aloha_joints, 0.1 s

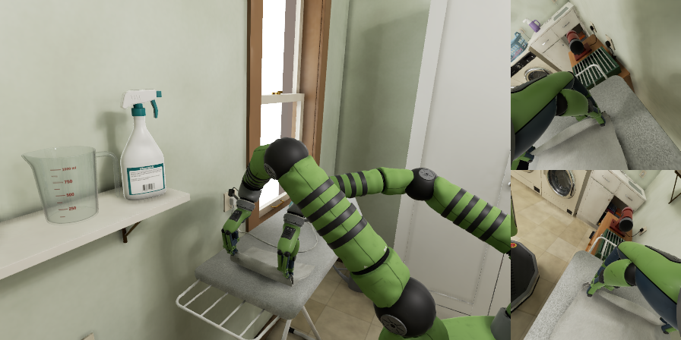R joints -34 75 47 64 -29 62 -60, 378 383 923, 6 -6 -100, -69 72 -9, 0, tips 16 33 146, 15 49 144, 7 35 72. L joints 34 26 22 95 -56 84 143, 535 531 927, 6 -6 -100, 69 -72 9, 0, tips 17 -33 146, 16 -49 145, 7 -36 68. Torso joints 406. Camera -413 670 1487, 94 -21 -27, -21 -98 1
[0.585, 0.461, 0.378, 1.653, -0.971, 1.474, 2.503, 0.00, 0.017, -0.033, 0.146, 0.016, -0.049, 0.145, 0.007, -0.036, 0.068, -0.586, 1.307, 0.819, 1.119, -0.500, 1.089, -1.040, 0.00, 0.016, 0.033, 0.146, 0.015, 0.049, 0.144, 0.007, 0.035, 0.072, 0.406]

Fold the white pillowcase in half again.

[0.517, 0.491, 0.395, 1.603, -0.961, 1.535, 2.516, 0.00, 0.016, -0.046, 0.145, 0.017, -0.034, 0.138, 0.007, -0.036, 0.066, -0.531, 1.258, 0.821, 1.164, -0.490, 1.095, -1.039, 0.00, 0.015, 0.045, 0.145, 0.017, 0.036, 0.138, 0.007, 0.035, 0.069, 0.406]
